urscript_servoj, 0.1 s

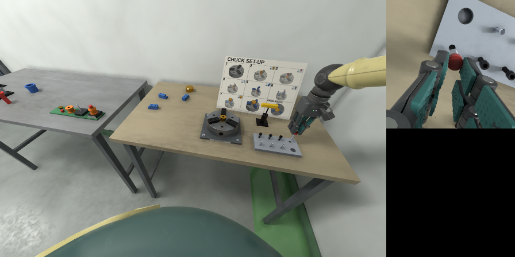R joints 133 9 41 94 -41 -58 13, 754 39 91, 0 1 -100, -61 79 0, 17. Torso joints 530. Base. Head 44 44. Camera 110 56 522, 52 50 -69, 69 -72 0
servoj([2.3220, 0.1498, 0.7197, 1.6350, -0.7153, -1.0107, 0.2341])
rq_move(217)
set_torso([0.530])
set_base([0.000, 0.000, 0.0000])
set_head([0.7645, 0.7645])

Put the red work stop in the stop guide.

servoj([2.3518, 0.1348, 0.7598, 1.6095, -0.6857, -1.0758, 0.2347])
rq_move(255)
set_torso([0.531])
